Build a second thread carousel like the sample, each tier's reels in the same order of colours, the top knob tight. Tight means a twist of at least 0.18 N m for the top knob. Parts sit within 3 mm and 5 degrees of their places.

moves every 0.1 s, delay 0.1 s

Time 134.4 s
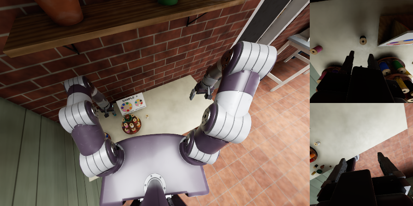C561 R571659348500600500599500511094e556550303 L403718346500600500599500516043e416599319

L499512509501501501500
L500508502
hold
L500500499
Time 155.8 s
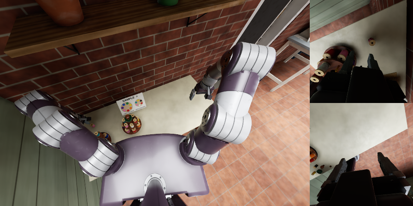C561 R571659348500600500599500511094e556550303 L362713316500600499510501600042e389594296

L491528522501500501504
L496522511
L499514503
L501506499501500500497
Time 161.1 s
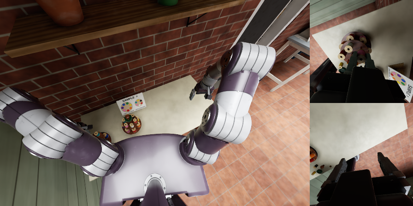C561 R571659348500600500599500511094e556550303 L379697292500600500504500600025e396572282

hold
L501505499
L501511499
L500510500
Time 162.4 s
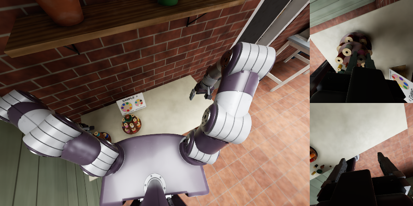C561 R571659348500600500599500511094e556550304 L379703293500600500504500600025e393577284

L500511499
L501510500
L501507500
L501504499501500501514
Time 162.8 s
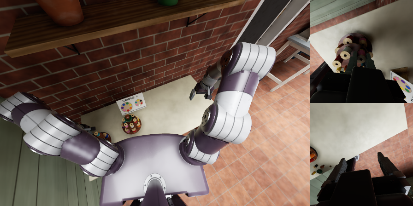C561 R571659348500600500599500511094e556550303 L379707293500600500504500600025e392581285

L501501499500500500510
L501499499500500500500
hold
hold
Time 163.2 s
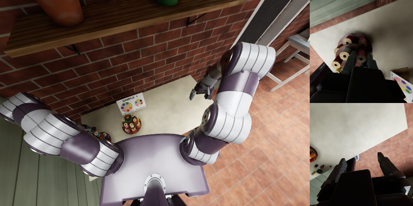C561 R571659348500600500599500511094e556550303 L379707293500600500504500600035e392582285

L500494499
L501487499
L502477500
L502469503500500500503
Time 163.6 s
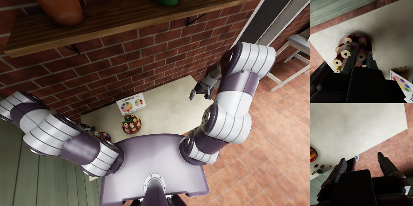C561 R571659348500600500599500511094e556550303 L379700293500600501504499600035e394577284

L507470510
L514477518500500500504
L525489526
L535499530
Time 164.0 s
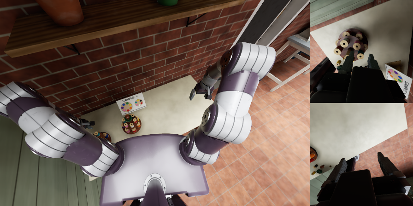C561 R571659348500600500599500511094e556550304 L385693301499600500504500600043e402569288

L544505528
L547508525
L543509521
L535508517
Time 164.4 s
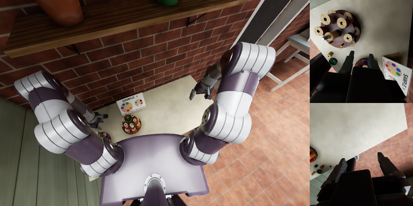C561 R570659348500600500599500511094e555550303 L403696312499600500504500600043e413570299

L525506511
L515504507
L507502503
L503501500
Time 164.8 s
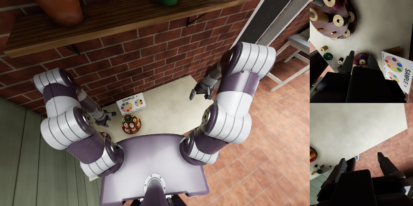C561 R570659348500600500599500511094e555550303 L410698315499600500504500600043e417572303

hold
hold
hold
B494501500
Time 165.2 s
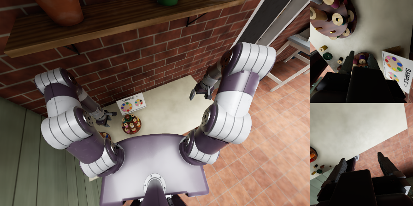C561 R571659348500600500599500511094e555550303 L410698315499600501504499600043e417572303

B483503500
B470504500
B459506500
B450507501
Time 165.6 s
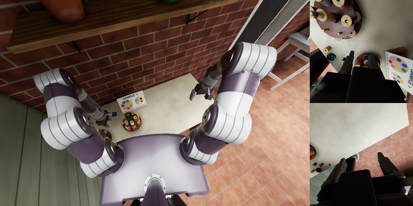C561 R571659346500600500599500511094e555550304 L410698314499600500504500600043e417572304

B443508501
B438509501
B436510500
B436509500
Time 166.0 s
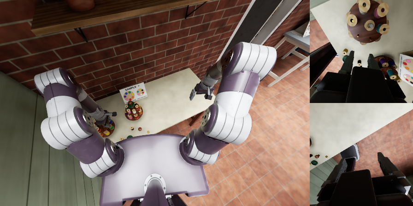C561 R570659348500600500599500511094e555550303 L410698315499600501504499600043e417572303

B439509500
B444508501
B451507501
B461505500
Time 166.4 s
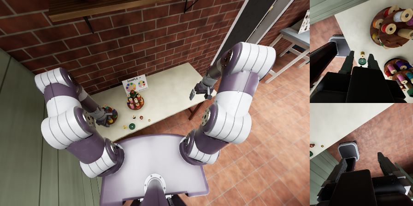C561 R571659349500600500599500511094e556550307 L410698316500600501504499600043e418572307

B472504500
B484503500
hold
hold
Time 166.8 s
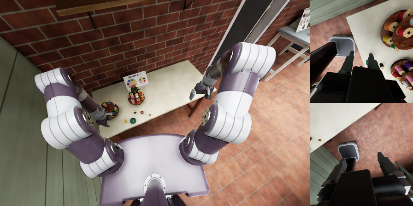C561 R571659348500600500599500511094e556550305 L410698316500600501504499600043e417572304

hold
hold
hold
hold
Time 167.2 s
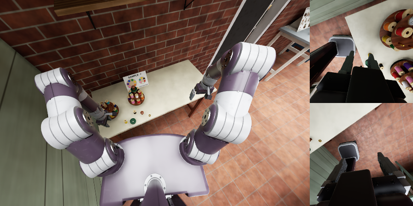C561 R570659348500600500599500511094e555550303 L410698315499600500504500600043e417572303

hold
hold
hold
hold
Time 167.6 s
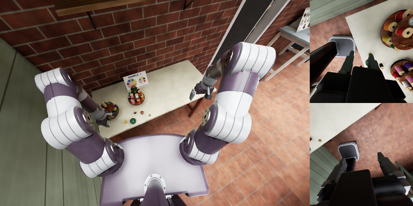C561 R570659348500600500599500511094e555550303 L410698315500600500504500600043e417572303

L503501501
L506504503499500499500
L512511508497500498500
L518517513496500498500
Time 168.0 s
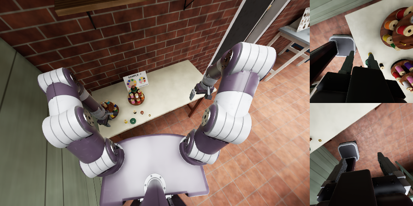C561 R571659348500600500599500511094e555550304 L413701318501600498504502600043e419575307

L525524518495500499500
L530528521
L530528522501500501500
L527527522505500501500
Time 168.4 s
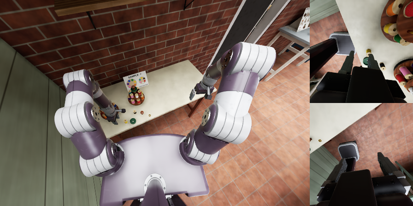C561 R570659348500600500599500511094e555550303 L424712326501600494504506600043e428586316

L521524518506500501500
L515520513505500501500
L508515507504500500500
L503511502
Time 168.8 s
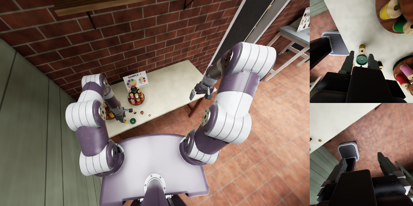C561 R570659348500600500599500511094e555550303 L431722333500600500504500600043e433595320

L500506500501500500500
hold
L500499498
hold
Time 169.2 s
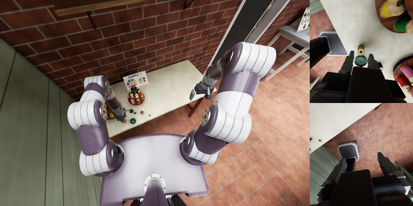C561 R570659348500600500599500511094e555550303 L431723333500600500504500600043e433597321

hold
L499504499
L499510498
L500517498
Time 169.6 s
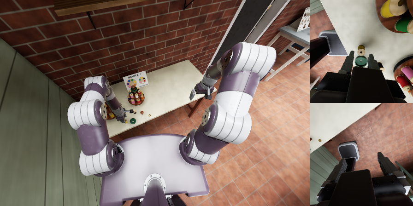C561 R570659348500600500599500511094e555550303 L431725332500600500504500600043e433599321

L500522498
L500519499
L499513499
L499506500
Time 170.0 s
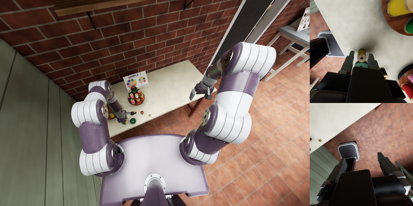C561 R570659348500600500599500511094e555550303 L431733332500600500504500600043e433607322

L500501499
hold
L500499499500500500481
hold
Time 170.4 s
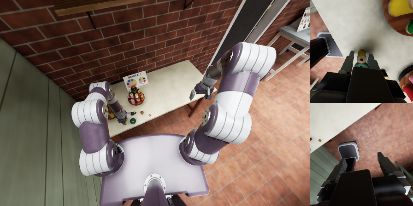C561 R570659348500600500599500511094e555550303 L431734332500600500504500600027e433607321

hold
hold
L500499499501500500490
hold
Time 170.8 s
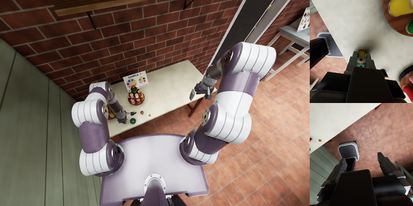C561 R570659348500600500599500511094e555550303 L431734332500600501504499600026e433607321

hold
L500493500
L500486500
L500476500
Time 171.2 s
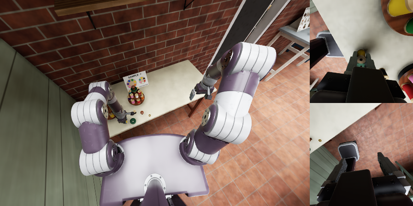C561 R570659348500600500599500511094e555550303 L431730332500600501504499600026e433604321

L500470499
L500474499499500500500
L500482499
L500491499
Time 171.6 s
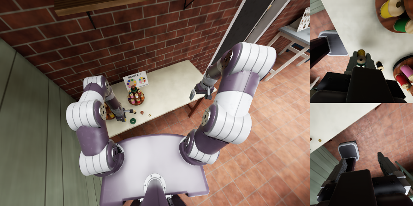C561 R570659348500600500599500511094e555550303 L431721333500600501504499600026e434595320

hold
hold
hold
L497496502
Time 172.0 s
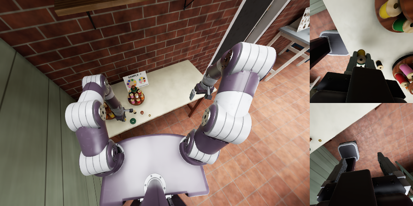C561 R570659348500600500599500511094e555550303 L431720332500600500504500600026e434594319

L493491506
L486485512
L480480518
L474474524500499500500
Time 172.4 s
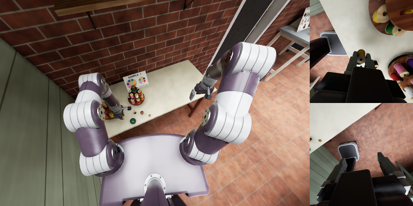C561 R570659348500600500599500511094e555550303 L425714338500600501504499600026e430590319

L469469528
L466467530
L466466531
L468469530500499501500
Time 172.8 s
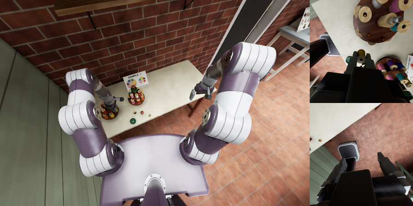C561 R571659348500600500599500511094e555550303 L412701351500600501503499600026e424583317

L472474526
L479484520
L485495514
L492504508
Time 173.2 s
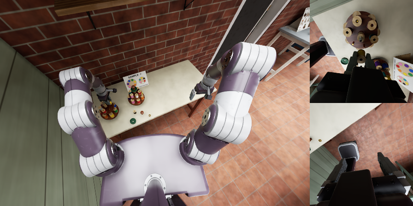C561 R571659348500600500599500511094e555550303 L401694360499600500502500600026e420584317

L497508503
L499506501
hold
hold
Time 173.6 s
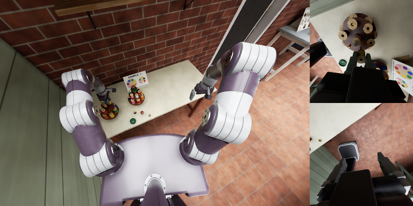C561 R571659348500600500599500511094e555550303 L401696361499600501502500600026e420586318

L501499498
L501501498
L500508498500500499500
L499514498500500498500
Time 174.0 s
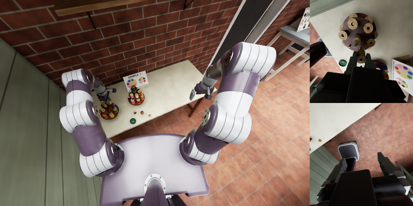C561 R570659348500600500599500511094e555550303 L401698361500600500502500600026e419588319

L499512499500500498500
L500507499
L501504499
L501504499
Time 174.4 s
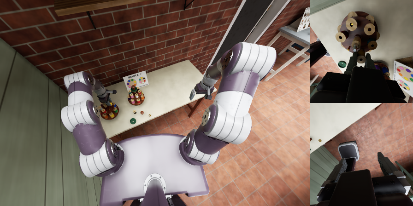C561 R571659348500600500599500511094e556550303 L401702361501600500502500600026e418591319

hold
L500500499
hold
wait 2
L500501499
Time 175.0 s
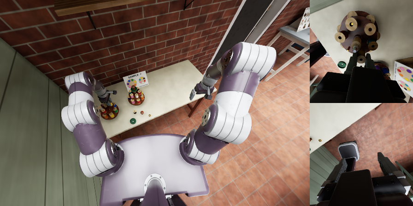C561 R571659348500600500599500511094e555550303 L401703361501600500502500600026e418592320

L500503499
hold
hold
hold
hold
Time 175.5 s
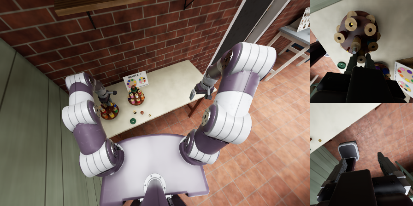C561 R571659348500600500599500511094e555550303 L401704361501600500502500600026e418593320

hold
L500504498
L500509498
L500509499
L500505500500500500515
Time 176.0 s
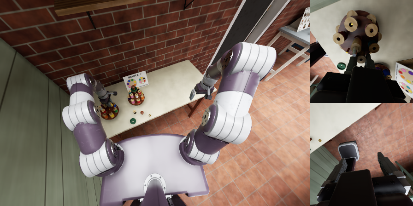C561 R571659348500600500599500511094e556550303 L401707361501600500502500600026e418595320

L500502500500500500510
hold
hold
L500498499
L500493499
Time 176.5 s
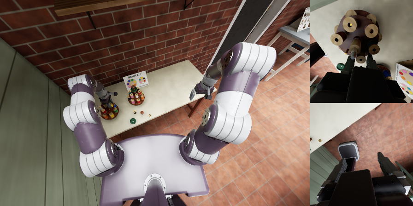C561 R571659348500600500599500511094e555550303 L401708361501600500502500600036e418596321

L501488499
L505481498
L511478497
L522489496
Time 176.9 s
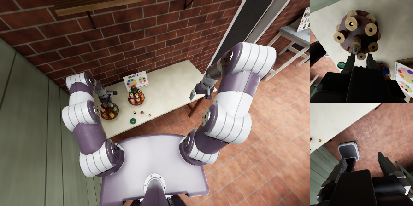C561 R571659348500600500599500511094e556550303 L402702360501600500502500600036e420589319

L533503496500501501503
L543513495
L551518494500501500503
L554519494500501500500
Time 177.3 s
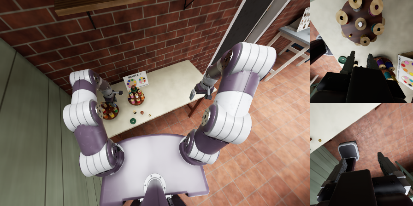C561 R571659348500600500599500511094e555550303 L420705359500600500503500600042e430589322

L553519494500501500500
L552519494501502500500
L549521493
L538523495
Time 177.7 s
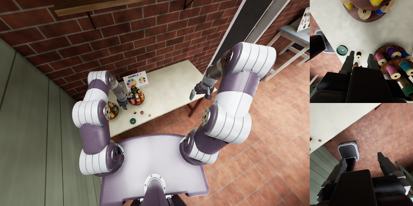C561 R570659348500600500599500511094e555550303 L440713357499600500506500600042e444595324

L524526497500501499505
L511522498
L503514499501500499497
L500506499
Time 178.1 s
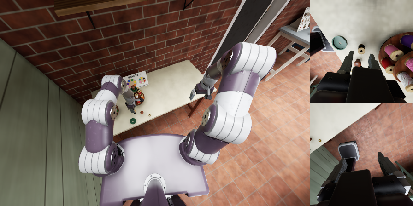C561 R570659348500600500599500511094e555550303 L449723356499600500506500600044e449603326

hold
L499499499500500500500
hold
hold
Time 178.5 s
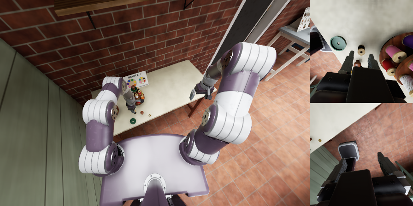C561 R570659348500600500599500511094e555550303 L449724356500600501506499600044e449603326

hold
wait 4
L499503498
L499509498
L500516498
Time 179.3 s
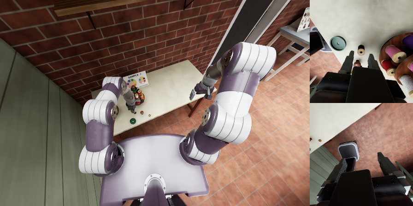C561 R570659348500600500599500511094e555550303 L449726356500600500506500600044e448605326

L500520499
L499517499
L499511499
hold
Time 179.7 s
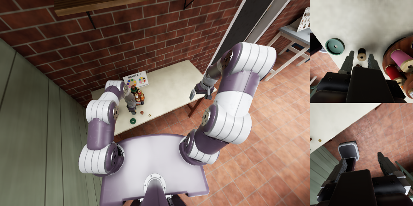C561 R570659348500600500599500511094e555550303 L449733356500600500506500600044e449612327

hold
hold
L500500499500500500480
hold
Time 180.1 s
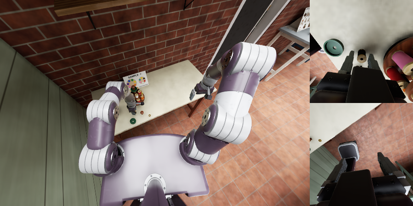C561 R570659348500600500599500511094e555550303 L449733356500600500506500600029e449612327

hold
hold
L499499499500500500490
hold
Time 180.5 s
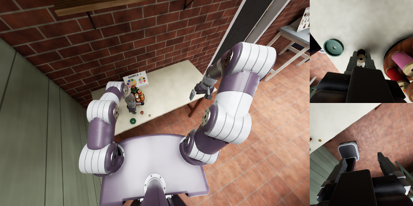C561 R570659348500600500599500511094e555550303 L449733356500600500506500600025e449612327

hold
L500494500
L501487500
L500477500
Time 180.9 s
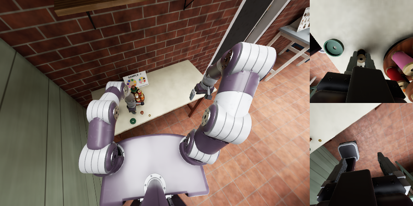C561 R570659348500600500599500511094e555550303 L449732356500600500506500600025e449610327

L499470499
L499473498500500500500
L499482498
L500491499
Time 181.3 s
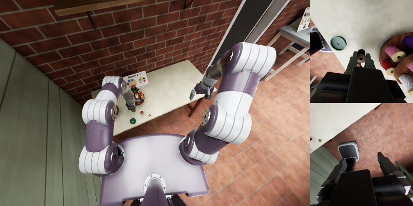C561 R570659348500600500599500511094e555550303 L449721356499600501506499600025e449600326

L500496499
hold
hold
L499495499
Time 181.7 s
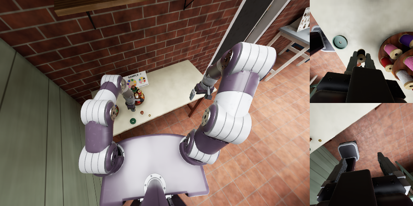C561 R570659348500600500599500511094e555550303 L449720356499600501506499600025e449599325

L497490499
L493481497
L487473496
L473472494
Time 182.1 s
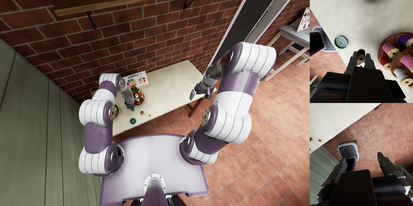C561 R570659348500600500599500511094e555550303 L446712355500600501506499600025e447592323

L460476493
L452480493
L448482494
L448482493
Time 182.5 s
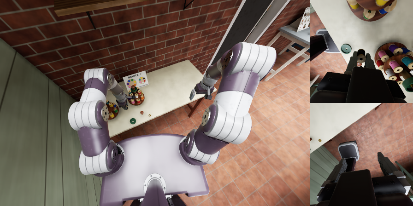C561 R570659348500600500599500511094e555550303 L427703353500600501506499600025e434584320

L449481492
L452482492
L456484493
L464488495
